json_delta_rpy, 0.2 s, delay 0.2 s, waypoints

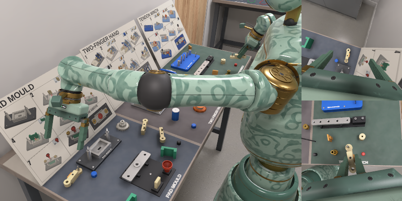R 298 -479 892, 42 9 -90, 21 -98 0, 19. L 588 522 968, -5 47 -88, 99 11 0, 110. Base. Camera 70 906 1539, 40 -71 -58, -87 -49 0

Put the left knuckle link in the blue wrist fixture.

{"right": {"position": {"x": 19.9, "y": 37.4, "z": 2.8}, "rotation": {"roll": 0.0, "pitch": 0.1, "yaw": 7.4}, "grip": 0.00}, "left": {"position": {"x": 0.8, "y": 0.8, "z": -33.4}, "rotation": {"roll": -5.6, "pitch": -0.7, "yaw": 0.0}, "grip": 0.66}}
